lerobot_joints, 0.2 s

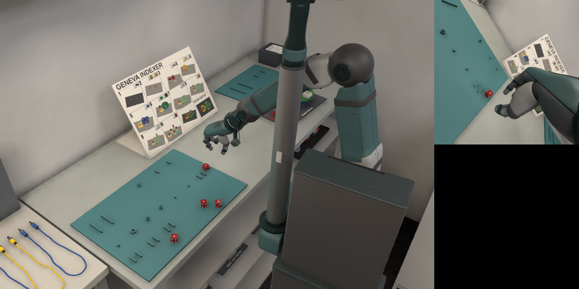R joints -80 8 128 4 -17, 139 473 115, 19 4 -98, -6 100 3, 18, tips 15 24 125, 16 70 126, 7 43 75. Torso joints 592. Base. Camera -812 -81 960, 69 40 -60, 50 -87 -1
{"j1.pos": -79.9, "j2.pos": 7.8, "j3.pos": 127.8, "j4.pos": 4.4, "j5.pos": -17.0, "grip.pos": 18, "thumb_x.pos": 15.1, "thumb_y.pos": 24.2, "thumb_z.pos": 124.5, "index_x.pos": 15.6, "index_y.pos": 70.0, "index_z.pos": 125.7, "middle_x.pos": 6.5, "middle_y.pos": 43.5, "middle_z.pos": 74.6, "t1.pos": 591.6, "forward.pos": 0.0, "left.pos": 0.0, "turn_left.pos": 0.0}

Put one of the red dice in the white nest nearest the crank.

{"j1.pos": -80.0, "j2.pos": 7.8, "j3.pos": 127.8, "j4.pos": 4.4, "j5.pos": -17.0, "grip.pos": 19, "thumb_x.pos": 15.2, "thumb_y.pos": 23.9, "thumb_z.pos": 124.6, "index_x.pos": 15.6, "index_y.pos": 70.2, "index_z.pos": 125.7, "middle_x.pos": 6.5, "middle_y.pos": 43.5, "middle_z.pos": 74.8, "t1.pos": 591.6, "forward.pos": 17.7, "left.pos": 0.8, "turn_left.pos": 5.8}
